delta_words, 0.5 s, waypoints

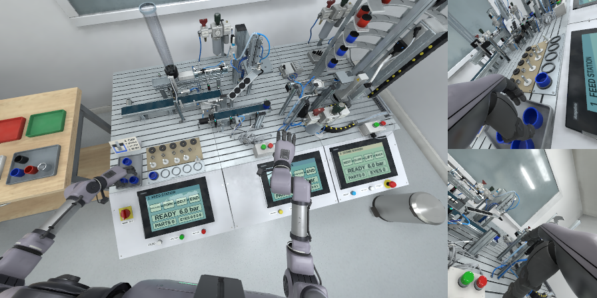R 256 675 281, 27 80 53, 11 -57 81, 96, tips 15 -12 123, 26 105 124, 5 106 125, -16 106 122, -40 102 103. L -495 826 153, 2 100 2, -53 3 -85, 48, tips 15 -15 124, 23 -78 126, 5 -79 125, -11 -40 66, -27 -38 59. Base. Camera 886, 0 93 36, 100 0 0

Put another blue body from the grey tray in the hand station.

R right 0 L left 5 down 3 near 9 tipaway 0 open 1t500500500i499500500m500500500r500499499l500500500 B500500500
